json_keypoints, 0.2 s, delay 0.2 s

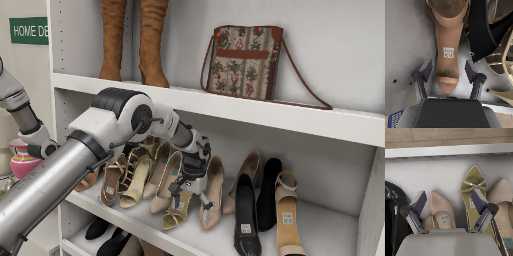R 679 -249 1178, 0 0 -100, 0 100 0, 96. L 681 246 1204, 83 11 -54, 9 -99 -6, 73. Camera 44 -607 1630, 84 49 -24, 52 -85 7
{"right": {"points": [679.3, -248.9, 1298.3, 679.1, -306.9, 1178.2, 679.1, -190.9, 1178.3]}, "left": {"points": [581.4, 232.4, 1269.2, 685.6, 199.9, 1201.1, 676.8, 292.3, 1207.1]}}

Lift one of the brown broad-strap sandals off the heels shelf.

{"right": {"points": [680.2, -248.7, 1297.6, 680.1, -306.7, 1177.6, 680.0, -190.7, 1177.6]}, "left": {"points": [610.3, 235.9, 1250.9, 714.3, 204.9, 1182.8, 705.8, 294.3, 1188.6]}}
